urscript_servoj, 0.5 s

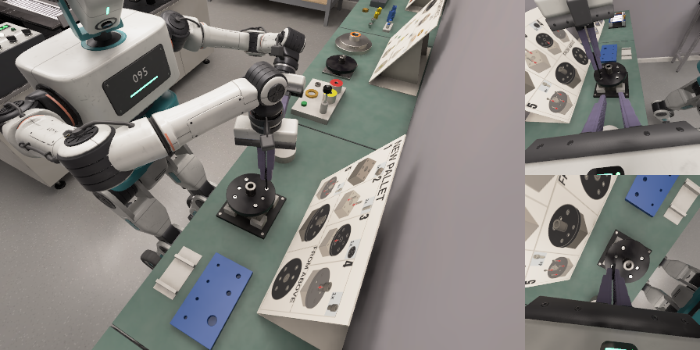R joints 106 10 -93 70 -75 95 130, 512 -22 143, 0 0 -100, -94 -35 0, 5. L joints 51 53 -36 111 -75 74 -35, 451 110 147, 12 -78 -62, -99 -16 0, 30. Torso joints 314. Base. Camera 710 -409 695, -29 54 -79, 89 46 -1
servoj([1.8466, 0.1665, -1.6289, 1.2218, -1.3153, 1.6517, 2.2744]) # right
rq_move(246) # right
servoj([0.8866, 0.9314, -0.6268, 1.9413, -1.3072, 1.2837, -0.6039]) # left
rq_move(196) # left
set_torso([0.314])
set_base([0.000, 0.000, 0.0000])

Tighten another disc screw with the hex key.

servoj([1.8667, 0.1615, -1.6735, 1.2125, -1.2779, 1.6261, 2.5784]) # right
rq_move(255) # right
servoj([0.8850, 0.9307, -0.6277, 1.9400, -1.3084, 1.2828, -0.6057]) # left
set_torso([0.315])
set_base([0.000, 0.000, -0.0001])
